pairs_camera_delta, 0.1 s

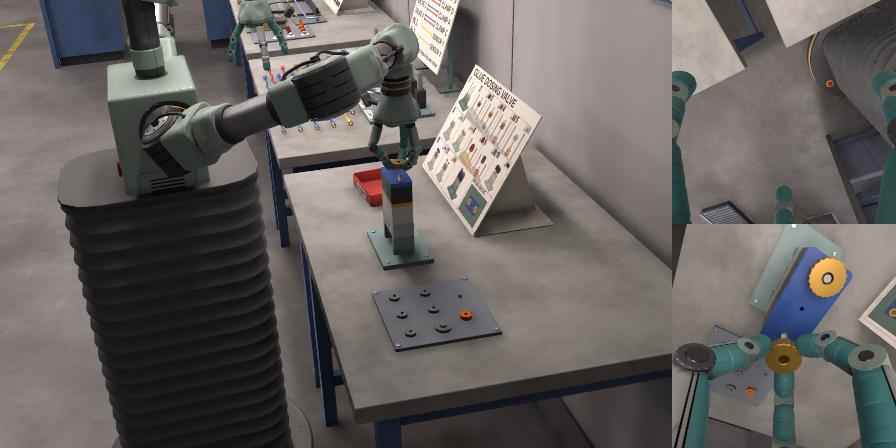R 129 -127 1645, 8 89 45, 98 -14 12, 23, tips 0 -20 145, 17 10 145, -17 10 145. L -192 -427 2057, 7 89 45, 25 42 -87, 142, tips 0 82 147, 71 -41 147, -71 -41 147. Base. Camera 864, -7 -89 -45

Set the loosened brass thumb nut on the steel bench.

R: position x=+0 y=-5 z=-3 rotation rx=+0.0 ry=+0.1 rz=+0.1 grip=-15 thumb thumb_x=+0 thumb_y=+16 thumb_z=-8 index index_x=-20 index_y=-12 index_z=-12 middle middle_x=+19 middle_y=-11 middle_z=-11 | L: position x=+0 y=+0 z=+0 | base forward=+0 left=+0 turn_left=+0.0
